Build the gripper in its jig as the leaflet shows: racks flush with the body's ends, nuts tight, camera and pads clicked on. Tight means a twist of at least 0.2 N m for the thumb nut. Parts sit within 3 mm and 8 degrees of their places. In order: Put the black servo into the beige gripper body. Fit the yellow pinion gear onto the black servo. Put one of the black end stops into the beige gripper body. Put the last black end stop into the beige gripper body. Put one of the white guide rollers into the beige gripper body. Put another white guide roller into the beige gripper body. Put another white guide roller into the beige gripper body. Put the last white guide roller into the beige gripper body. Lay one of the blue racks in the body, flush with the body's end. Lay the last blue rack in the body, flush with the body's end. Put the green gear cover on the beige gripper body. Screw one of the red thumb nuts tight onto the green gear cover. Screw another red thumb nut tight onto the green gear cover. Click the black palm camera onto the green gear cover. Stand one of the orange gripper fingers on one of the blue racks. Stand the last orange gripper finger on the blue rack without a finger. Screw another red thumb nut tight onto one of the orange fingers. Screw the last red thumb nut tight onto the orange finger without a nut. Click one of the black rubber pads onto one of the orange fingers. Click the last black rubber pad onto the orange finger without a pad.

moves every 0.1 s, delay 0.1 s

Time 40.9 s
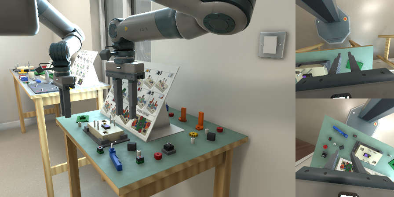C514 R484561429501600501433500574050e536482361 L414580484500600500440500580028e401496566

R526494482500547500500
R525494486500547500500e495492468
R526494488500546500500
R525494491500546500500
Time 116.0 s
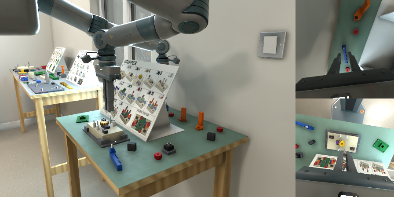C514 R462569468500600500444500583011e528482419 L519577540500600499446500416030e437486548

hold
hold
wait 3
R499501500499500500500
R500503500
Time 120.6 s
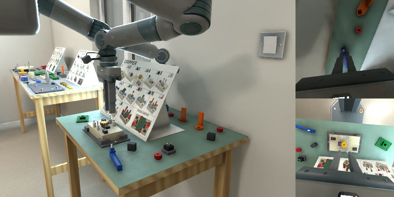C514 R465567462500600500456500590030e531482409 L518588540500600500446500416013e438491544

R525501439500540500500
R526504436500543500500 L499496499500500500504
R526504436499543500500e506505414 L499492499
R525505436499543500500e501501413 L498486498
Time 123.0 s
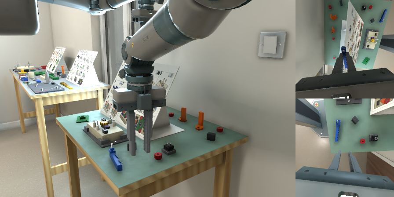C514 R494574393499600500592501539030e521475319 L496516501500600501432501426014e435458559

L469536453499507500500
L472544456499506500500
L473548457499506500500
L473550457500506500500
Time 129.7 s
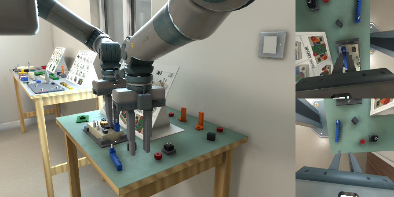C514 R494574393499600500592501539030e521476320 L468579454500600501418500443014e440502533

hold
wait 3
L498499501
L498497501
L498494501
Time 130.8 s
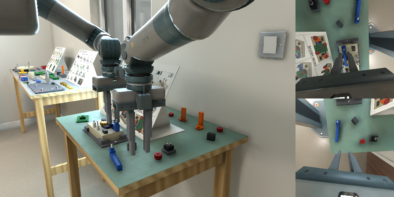C514 R494574393499600500592501539030e521476320 L467574454500600501417500444021e441500534

R494499505 L478479518500504500500
R487499512500500499500 L467482527500506500500
R477499523 L458486534500508500500
R469499533 L452491539500509500500
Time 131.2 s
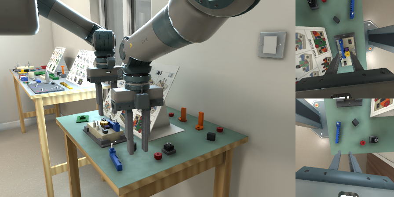C514 R491574397500600500592500539030e523479323 L459568462500600501414501449042e435496543

R464499541 L450499541500510500500
R463500540e510537556 L449505541500510501500
R465500531e506532548 L449511541500510501500
R471502518e502523534 L448514540500510501500
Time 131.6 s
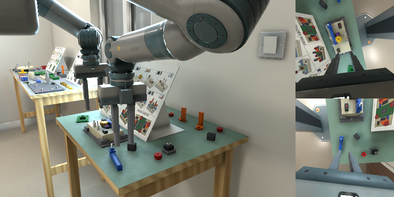C514 R480575409500600500592500539030e526491340 L443569476500600500409501459042e421493557

R478503508 L448515540500510500500
R486505502 L448515540500510500500e440487534
R492505499 L449515540500510500500
R497504499 L452515539500509501500
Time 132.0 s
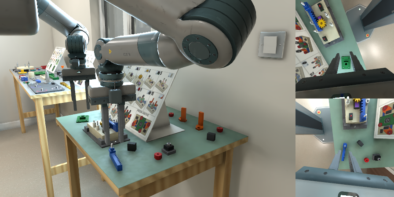C514 R474576411500600500592500539030e525496345 L426574489501600500405501470042e401490568

L457514535500508501500
L465513528500507500500
L476511519500505500500
L485509511
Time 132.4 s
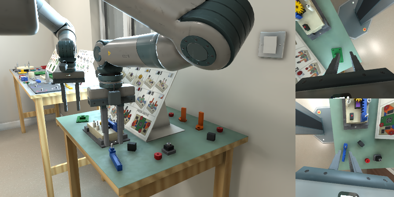C514 R474577411500600500592500539030e525496345 L413579499500600500402500478042e383486574

L493507505
hold
L499502499
hold
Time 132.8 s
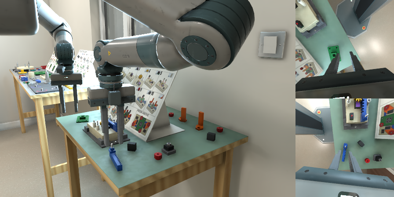C514 R474577411500600500592500539030e525496345 L412581501500600500402500479042e380486575

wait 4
R499500499 L500500499
hold
hold
hold
R499502499
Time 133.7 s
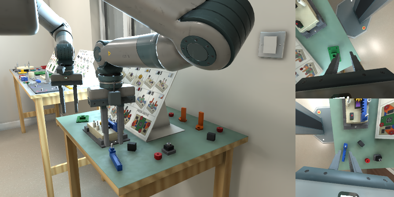C514 R474577411500600500592500539030e525496345 L412581501500600500402500479042e381487574

R499504499500499499500
R499509498
R499513498
R499516499
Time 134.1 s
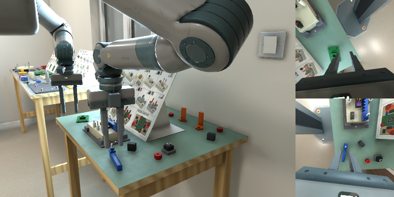C514 R474579411501600500592499539030e524497345 L412581501500600500402500479042e381487574

R499517499
R500517500501500500500
R500517499
R499514499
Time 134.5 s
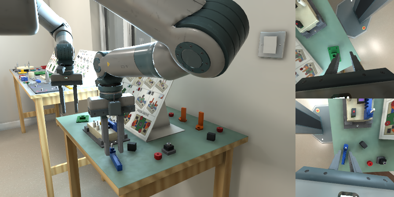C514 R474585411500600500592499539030e523499344 L412581501500600500402500479042e381487574

R499510499
hold
hold
hold
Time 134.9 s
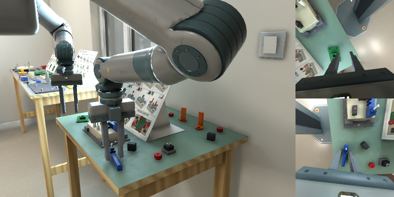C514 R474588411500600500592499539030e522500344 L412581501500600500402500479042e381487574

R499500499500500500478
hold
hold
hold
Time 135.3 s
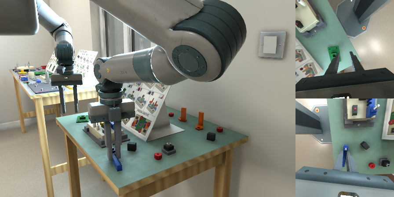C514 R474588411500600500592499539014e522500344 L412581501500600500402500479042e381487574

R500499500
R500497500
R499493500500500500504
R498488503
R495482507500499500500
R491476518500498500500
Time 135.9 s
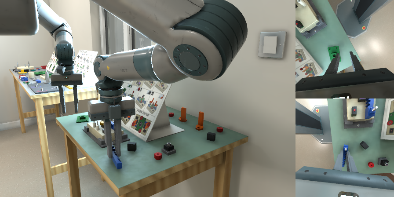C514 R474585411500600500592500540014e523500345 L412581501500600500402500479042e381487574

R487471527500497500500e510503539
R482467538500496500500
R480464544500495500500
R477464548499495500500
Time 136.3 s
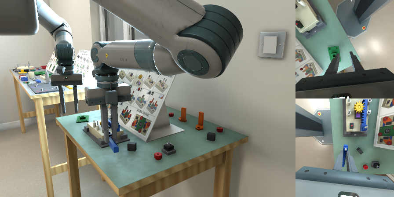C514 R469575422500600501590500543014e526502360 L412581501500600500402500479042e381487574

R476466549499495500500
R473472550500494500500
R472479552500494500500e492505578
R471487554500494500500e487505576
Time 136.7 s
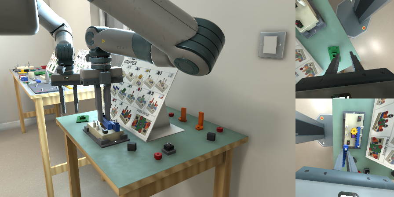C514 R461565439500600500587500549014e525505385 L412581501500600500402500479042e381487574

R471494556500494500500e483504572
R472499554501494500500
R475502550501495500500
R480506538501496500500
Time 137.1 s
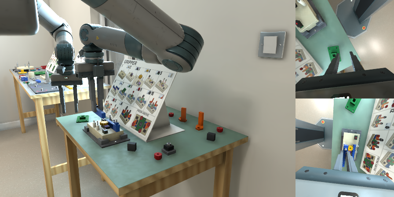C514 R452564458500600500584500555014e519506408 L412581501500600500402500479042e381487574

R486511526501497500500
R492515513
R497517505
R499515501
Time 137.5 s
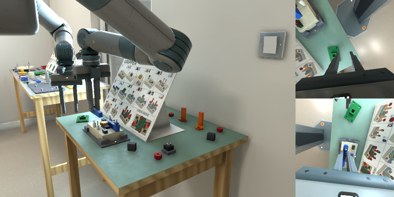C514 R448569465500600500582500557014e515509414 L412581501500600500402500479042e381487574

R500512499
R500508499
R499505499
hold
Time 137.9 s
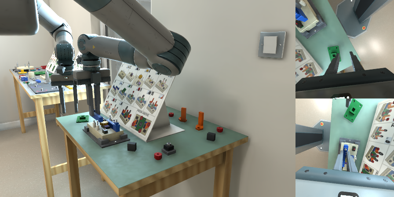C514 R448572465500600500582500557014e514510413 L412581501500600500402500479042e381487574

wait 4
R500499498
R501499498
hold
hold
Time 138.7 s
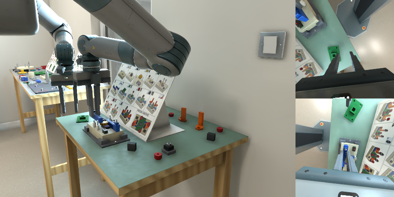C514 R448573465500600500582500557014e514510412 L412581501500600500402500479042e381487574

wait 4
R500500498
R500502499
R500505499
R500506499
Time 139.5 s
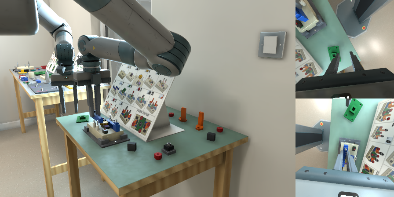C514 R448573465500600500582500557014e514510412 L412581501500600500402500479042e381487574

R499506498
R500506498
R500506498
R500506499
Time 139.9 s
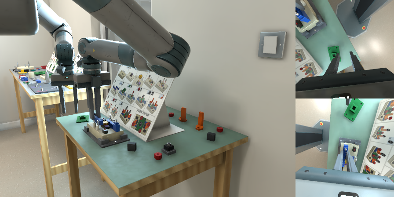C514 R448576465500600500582500557014e514511411 L412581501500600500402500479042e381487574

R499506499
R499506499
R499506499
R500506499
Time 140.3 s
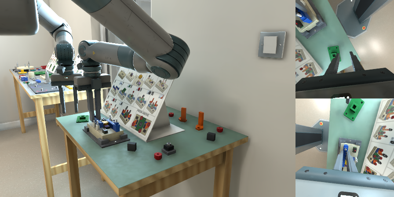C514 R448578465500600500582500557014e513512411 L412581501500600500402500479042e381487574

R500505498
hold
hold
hold
hold
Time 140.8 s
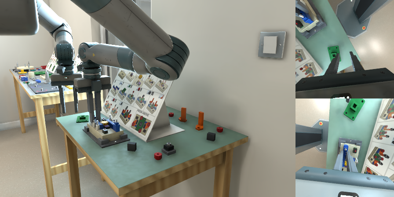C514 R448579465500600500582499557014e513513410 L412581501500600500402500479042e381487574

hold
R500501499500500500510
R500501499500500500507
hold
hold
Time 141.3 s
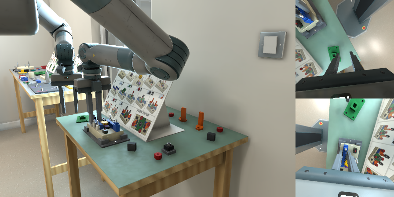C514 R448580465500600500582500557021e513513410 L412581501500600500402500479042e381487574

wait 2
R499497499
R499495499
R500490499
R500485498
R501480498500499500500
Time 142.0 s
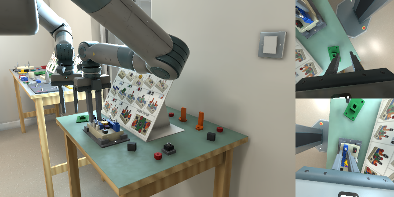C514 R448577465500600500582500557021e514512411 L412581501500600500402500479042e381487574

R502478496500497500500
R508477492500493500520 L502499499
R517478484500486500500 L505499500e508495501
R528480475500477500500 L513499503
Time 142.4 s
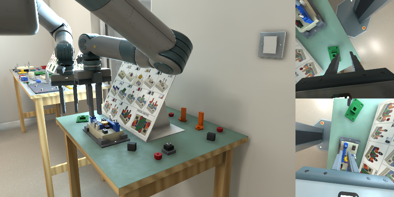C514 R450570463500600501578499563021e517507411 L412581501500600500402500479042e381487574

R538482466499468500500 L522499506
R544485461499463500500 L529499508
R547489457499460500500 L529500508
R548493457500459500500 L522502506
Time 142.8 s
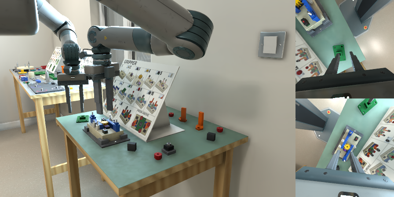C514 R464565451500600500548499588041e529494398 L421581503500600500402500479042e386484575

R548498456500458500500 L514504504
R548504457500458500500e522457438 L506505501
R547511458499459500500 L502505500
R546517459499460500500
